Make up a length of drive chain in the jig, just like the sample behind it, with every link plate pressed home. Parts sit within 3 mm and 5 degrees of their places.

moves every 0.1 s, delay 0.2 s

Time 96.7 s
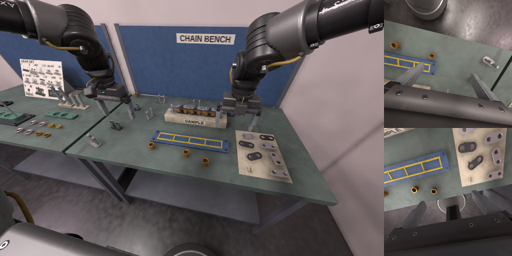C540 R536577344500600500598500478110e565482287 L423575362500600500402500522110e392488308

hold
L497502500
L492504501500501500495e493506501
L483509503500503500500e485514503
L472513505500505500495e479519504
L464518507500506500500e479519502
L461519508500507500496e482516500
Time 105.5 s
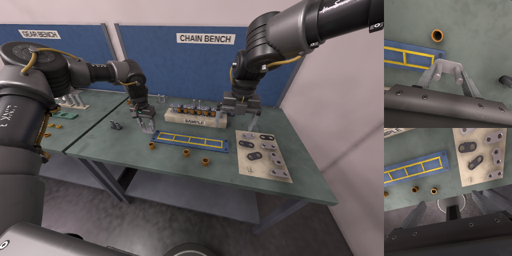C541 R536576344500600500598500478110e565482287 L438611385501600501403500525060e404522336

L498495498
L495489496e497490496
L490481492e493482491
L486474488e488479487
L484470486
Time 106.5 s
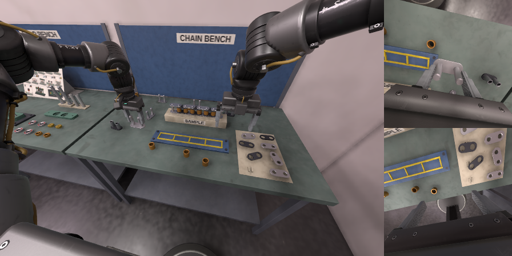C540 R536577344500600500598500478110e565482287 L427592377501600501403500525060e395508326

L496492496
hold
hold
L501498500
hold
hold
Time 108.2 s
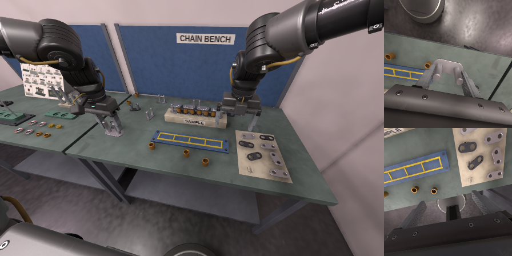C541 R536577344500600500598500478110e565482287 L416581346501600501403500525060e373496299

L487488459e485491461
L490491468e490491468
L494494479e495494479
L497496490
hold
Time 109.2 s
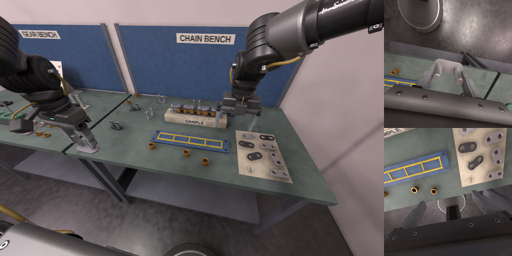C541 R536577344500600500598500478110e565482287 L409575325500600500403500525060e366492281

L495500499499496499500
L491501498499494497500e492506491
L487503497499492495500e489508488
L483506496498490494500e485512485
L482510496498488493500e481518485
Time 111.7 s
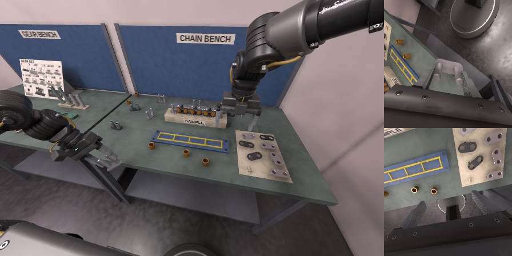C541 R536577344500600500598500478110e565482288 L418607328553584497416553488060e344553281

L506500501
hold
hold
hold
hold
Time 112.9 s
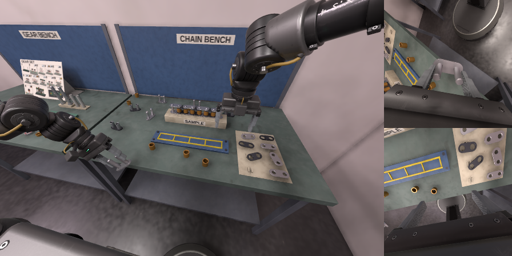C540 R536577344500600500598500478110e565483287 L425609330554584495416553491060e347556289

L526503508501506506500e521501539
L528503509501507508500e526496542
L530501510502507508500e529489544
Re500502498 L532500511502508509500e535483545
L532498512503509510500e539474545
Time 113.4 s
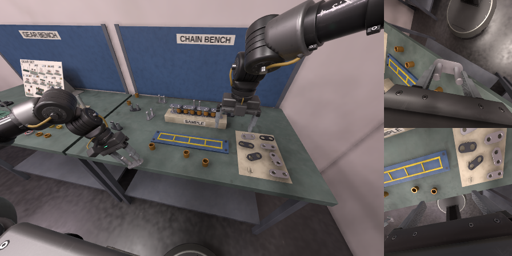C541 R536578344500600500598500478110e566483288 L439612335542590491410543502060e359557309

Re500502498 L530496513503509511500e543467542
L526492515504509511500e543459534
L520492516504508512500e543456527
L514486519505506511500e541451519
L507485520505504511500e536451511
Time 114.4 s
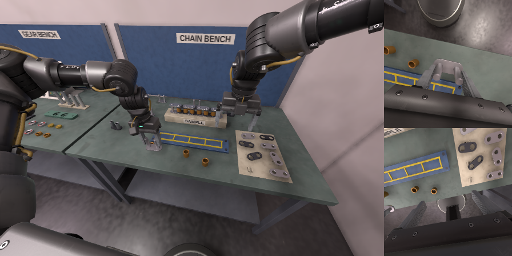C541 R536577344500600500598500478110e565482287 L453601352506600497403506523060e394516330

L492485511502499504500e509481494
L496491506e506489496
L498495502501500501500
hold
hold
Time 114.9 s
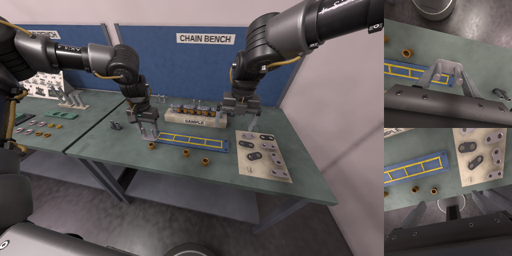C541 R536577344500600500598500478110e565482287 L449595357500600500402500522060e398508327

hold
L503502504
L507506511
L512513520
L515518528500499500500
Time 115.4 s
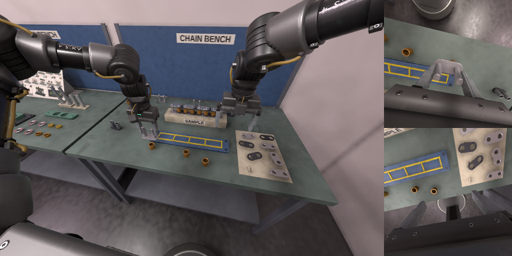C540 R536576344500600500598500478110e565482288 L451597360500600500402500522060e400509329

L517521534
L517520535e532514517
L515521533e530517516
L512522529e524524515
L509523524
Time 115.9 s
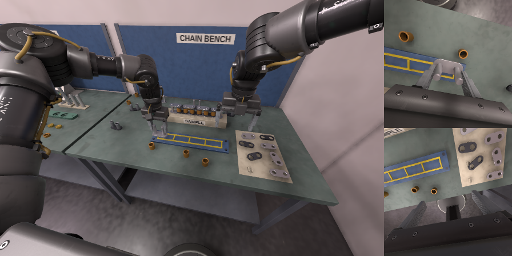C541 R536577344500600500598500478110e565482287 L459608376500600499402500521060e414516337

L506521519
L503515513
L501510507
hold
hold
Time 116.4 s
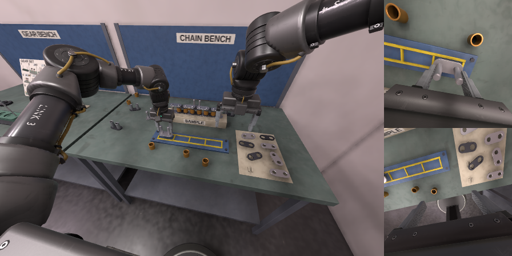C541 R536576344500600500598500478110e565482287 L461616384500600500402500521060e421525341

hold
L500500500
hold
L500502500
L500503499
L501505499
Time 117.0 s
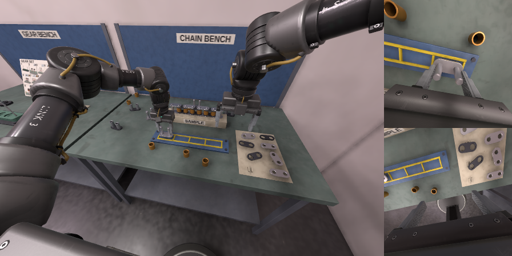C541 R536576344500600500598500478110e565482287 L461617384500600500402500521060e421526341

L501505500
L501505500
L500504500
L500503499
L500502499
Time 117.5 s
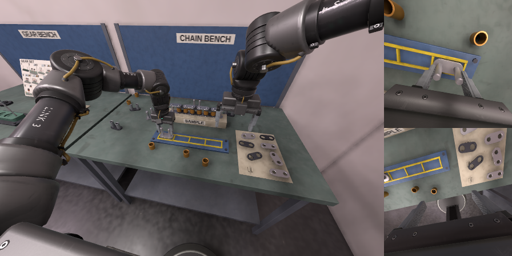C541 R536576344500600500598500478110e565482287 L462620384500600500402500521060e421528342

hold
hold
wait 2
L500500500500499500514
L500500500500499500512
hold
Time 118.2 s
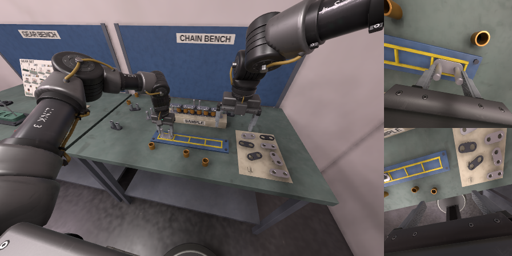C540 R536576344500600500598500478110e565482287 L462621384500600500402500521061e421529342

hold
hold
hold
R504499498500502500500 L500495499
R509499495500505500500 L500488499
R516500491500510500500 L500479499500501500500
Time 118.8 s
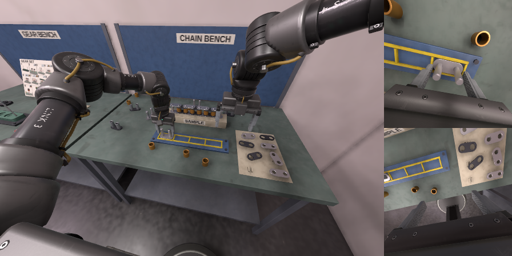C541 R536576344500600500597500478110e566482287 L462621384500600500402500520072e421528342

R522500488500514500500 L500473499
R525500486500516500500 L496472498500504500500
R526500485500517500500 L492475496500507500504
R526500485500517500500e529498492 L485480494500511500500e489482492
R527499486500517500500e533502493 L481484492500515500500
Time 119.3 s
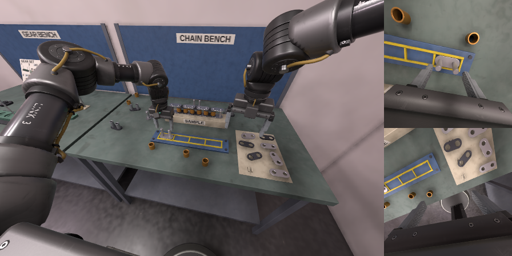C540 R547577338500600500590500456110e576480284 L460609383500600500403500526076e419521340

R527498487500517500500e534505494 L479486491499517500500
R527498488500517500500e533507493 L478486491499517501500
R528499487500517500500e533508493 L478486491500517501500
R528499486499517500500e534510492 L478487490500517500500
R526499486499517500500e533511492 L479487490500517500500
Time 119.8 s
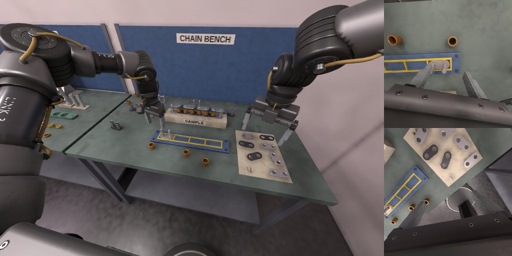C541 R561576331500600500572501431110e593483279 L449601379500600500414500552076e410513334

R526500486500517499500e531512492 L479486490500517500500
R526500487500517499500 L480486491500517500500
R526500487500517500500 L480487490499517500500
R526499486500517500500e524507486 L480487490500516500500
R527500485500517500500e527511487 L480487491500516500504
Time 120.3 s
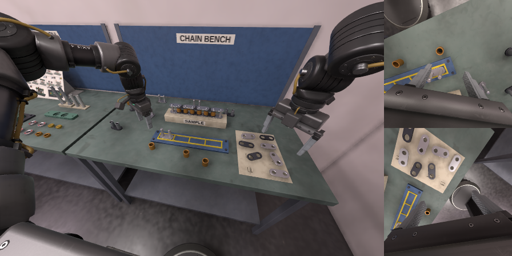C540 R575576324499600500546501411110e609488274 L438594374501600500436500577076e400508328

R527500485500517500500e525511485 L480487490500517501500
R528500485500517500500 L480487490500517501500
R527499485499517500500 L480487491500516500500
R526499485499517499500 L480488492500515500500
R525499487500516499500 L483491494500512500500
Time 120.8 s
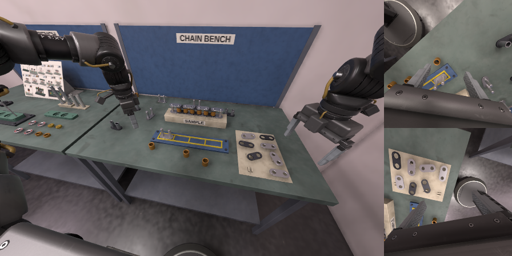C540 R587576317499600500520500402110e621492265 L429588370500600500458500591080e391504321

R524499488500515500500 L489494496499508500503
R519499491500512500500 L495497498
R512500494500508500500 L499499499
R506500497 L500500500500500501495
hold
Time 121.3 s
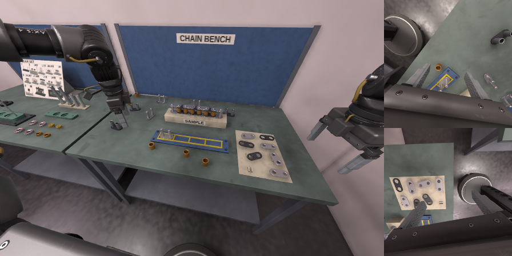C540 R598576311499600500496500400110e627495258 L424585368500600500470500595083e388502318

hold
hold
hold
hold
hold
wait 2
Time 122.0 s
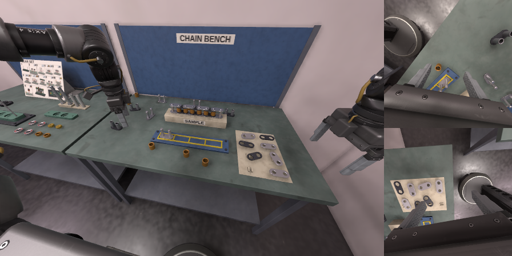C540 R598575311500600500496500400110e628495257 L424585368500600500470500595078e389502318

B500500502
B500500508
B500500518
B500500528
R498499501 L497501499 B500500536
B500500544
B500500551
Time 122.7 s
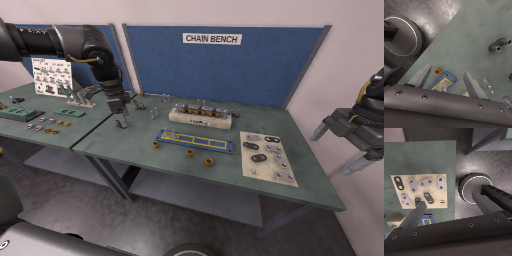C540 R598575311500600500496500400110e628495257 L423585368500600500470500595078e388502318

R499500500 B500500558
L499499500 B500500564
B500500571
B500500574
R499499500 L499500499 B500500578
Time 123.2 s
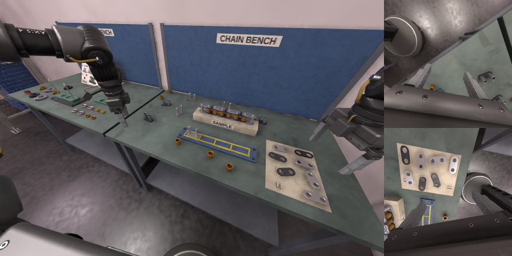C541 R598576311500600500496500400110e628495257 L423585368500600500470500595078e388502318

B500500580
B500500580
R500500500 B500500580
B500500578
B500500576
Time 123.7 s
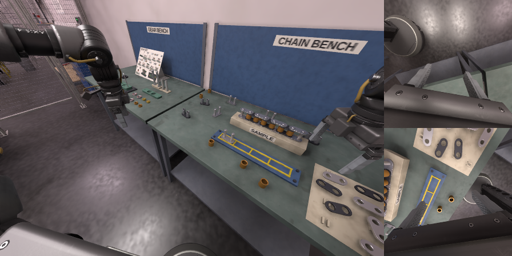C541 R598575311500600500496500400110e626495262 L423585367500600500470500595078e385502315

B500500574
B500500570
B500500565
B500500557
R501500499 L501500500 B500500551
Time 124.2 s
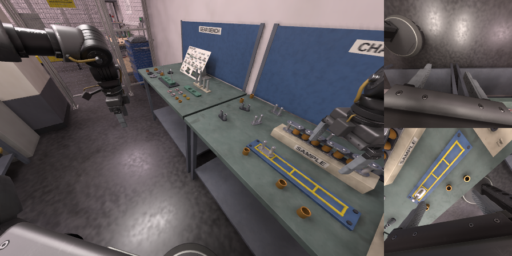C541 R598575312500600500496500400110e627495261 L423585368500600500470500595078e386502316

B500500542
L502499500 B500500535
R501500499 B500500526
R501500499 B500500516
R502500498 L502500500 B500500508
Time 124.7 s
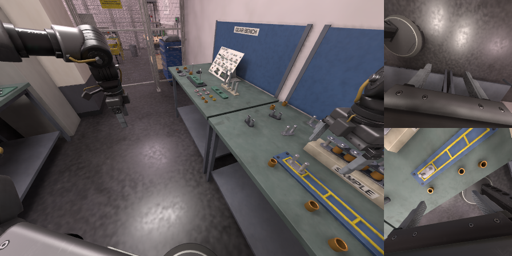C541 R598575311500600500496500400110e628495257 L423585368500600500470500595078e388502318

B505500502
B514500500
B526500499
B538500499
B548500499
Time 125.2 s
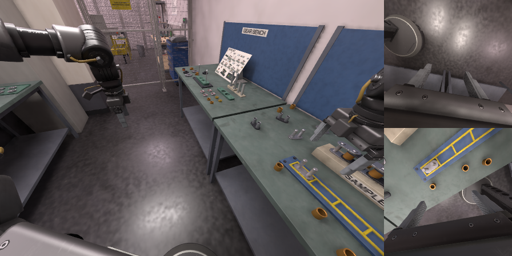C540 R598575311500600501496501400110e629495260 L424585368500600500470500595078e389502322

B555500500
B560500500
R500500500 B564500500
B564500500
B562500500
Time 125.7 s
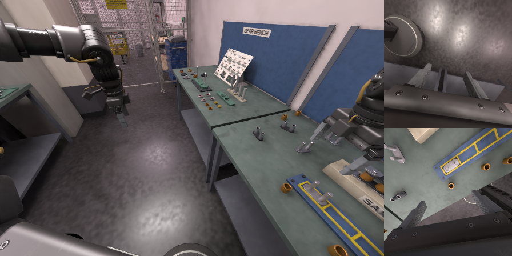C540 R598575311500600500496500400110e629495261 L424585368500600500470500595078e389502322

B559500500
B552500500
B544500500
B535500500
B523500500
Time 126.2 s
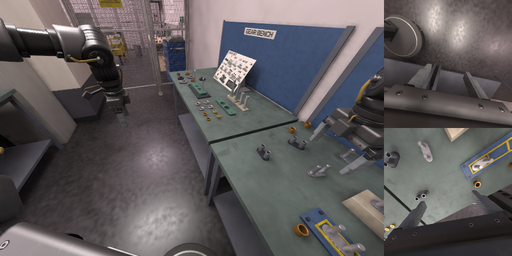C541 R598576311500600500496500400110e628495259 L424585368500600499470500595078e389502320

B511500500
B503500498
B499500492
B499500485
B500500478
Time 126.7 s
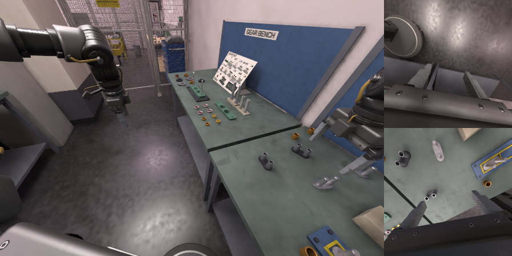C541 R598575311500600500496500400110e628495256 L424585368500600500470500595078e389502319

R502501501 L502500502500500500500 B500500471
B500500464
L501499499 B500500458
L501499499 B500500453
B500500447
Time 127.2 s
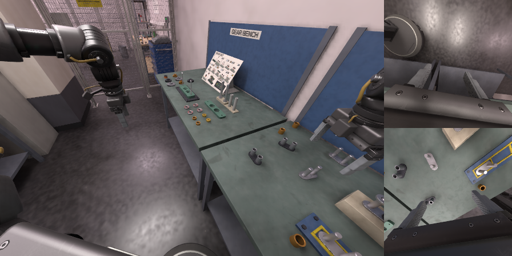C541 R598575311500600500496500400110e629495254 L424585368500600500470500595078e390502320

B500500442
B500500436
R501500499500501500500 B500500433
L501499499 B500500429
B500500425
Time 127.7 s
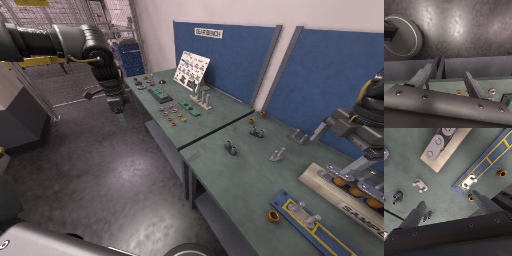C541 R598575311500600500496500400110e628495257 L424585368500600500470500595078e389502318

R500500499 B500500422
R500500499 B500500419
B500500419
B500500418
L500500500 B500500417
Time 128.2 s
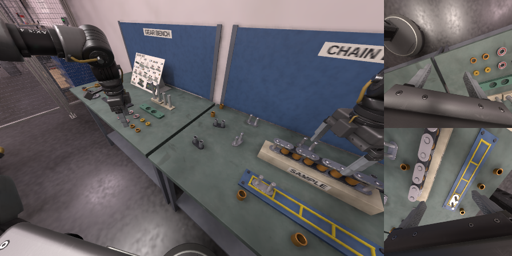C541 R599576311500600500495500400110e628495257 L424585368500600500470500595078e389502318

B500500417
B500500417
B500500419
B500500420
B500500424
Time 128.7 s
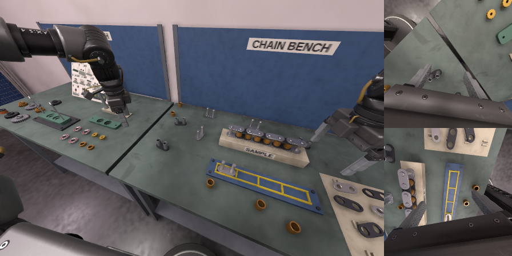C541 R599576311500600500495500400110e628495257 L424585368500600500470500595078e389502319

B500500426
B500500430
B500500433
B500500439
L499499499 B500500444
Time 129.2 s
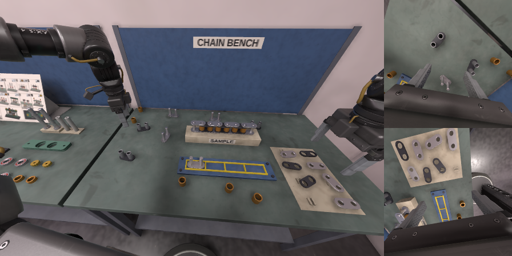C541 R599576311500600500495500400110e628495257 L424585368500600500470500595078e389502319

B500500449
B500500454
R499500501 B500500461
B500500468
L499501500 B500500474
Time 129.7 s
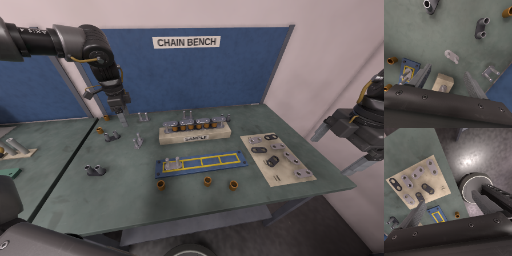C540 R598576311500600500495500400110e628495257 L424585368500600500470500595078e389502319

R499499500 B500500480
L498500499 B500500487
R499499500500499500500
hold
hold
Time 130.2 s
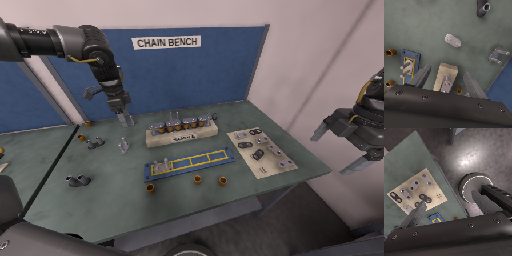C540 R598575311500600500495500400110e628495257 L424585368500600500470500595078e388502318

hold
hold
hold
L497503499500501500500
L494508498500503500500
L489516498500505500500
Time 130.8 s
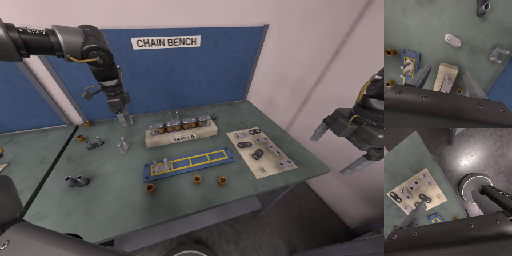C540 R598575311500600500496500400110e628495257 L423585368500600500470500596078e388503318

L486522499500507500500
L484525498500508500500
L483525497500509500500e483521500
L482525496500509500500
L482525497500509500500
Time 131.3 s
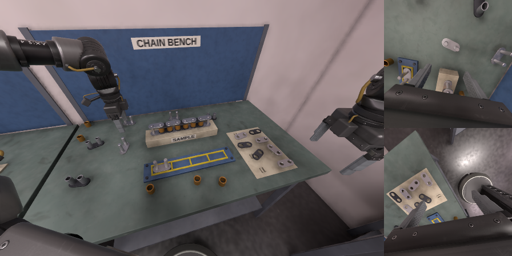C541 R598575311500600500496500400110e628495257 L418595367500600500481500598078e382509318

L482525497500508500500e485519499
L484523497500507500500e484522498
L488517498500506500500
L492511499501504500500
L496505499
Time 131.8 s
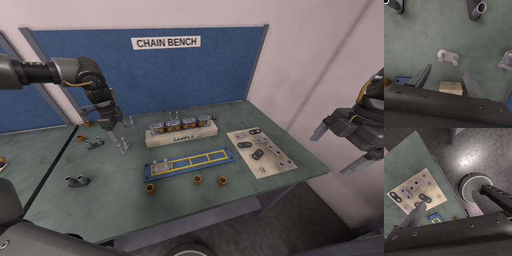C540 R598575311500600500496500400110e628495257 L409607365500600499495501600078e375519318

hold
hold
L500500500
hold
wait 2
L500500500
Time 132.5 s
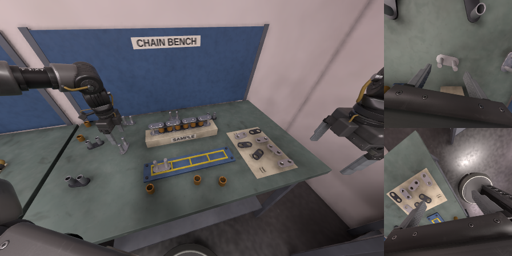C540 R598575311500600500496500400110e628495257 L407609365500600500497500600078e374520318

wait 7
L501503500
L501506500
L501512500
L501516501
L501519500499501500500e498517506
L501519500
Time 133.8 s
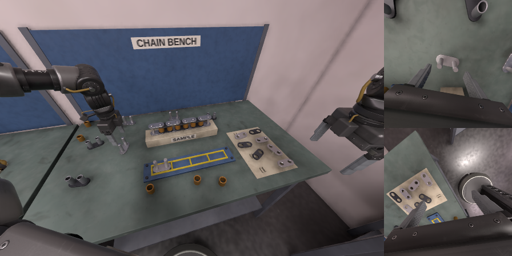C540 R598575311500600500496500400110e628495257 L408612365500600500497500600078e374522319

L501519500
L501518499
L501514499
L500509498
L500504499
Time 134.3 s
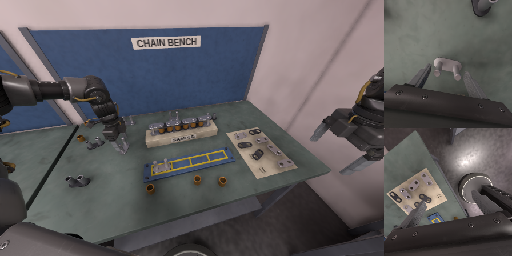C541 R598576311500600500496500400110e628495257 L408622365500600499498501600078e374529321

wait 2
L500500500
hold
L500500500500500500460
L500500500500500500460
L500500500500500500460
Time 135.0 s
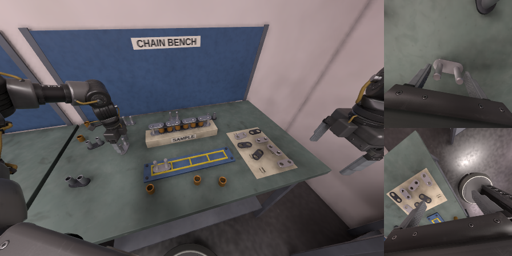C540 R598576311500600500496500400110e628495257 L408624365500600499498501600078e374530321

hold
L500500500500500500460
L500500500500500500490
L500500500500500500490
L500500500500500500490
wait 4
L500496500
L501491500
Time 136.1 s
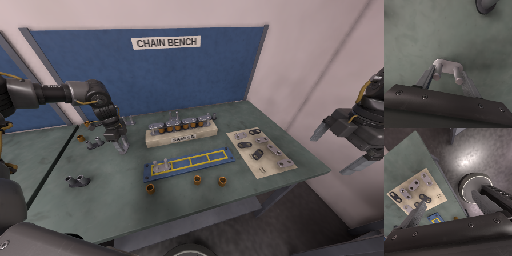C540 R598576311500600500496500400110e628495257 L408624365500600499498501600060e374530321

L503482499
L506476496
L512471490
L518470484
L524471479e503482495
